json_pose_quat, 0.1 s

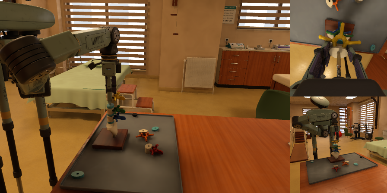R 500 117 226, 0 0 -100, 35 -94 0, 44. Base. Camera 874 -642 501, -26 91 -32, 96 28 2
{"arm": {"position": [0.500, 0.117, 0.226], "rotation": [0.001, 0.984, 0.177, 0.000], "gripper": 0.044}, "base": [0.000, 0.000, 0.000]}

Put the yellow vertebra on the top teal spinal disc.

{"arm": {"position": [0.499, 0.117, 0.216], "gripper": 0.034}}
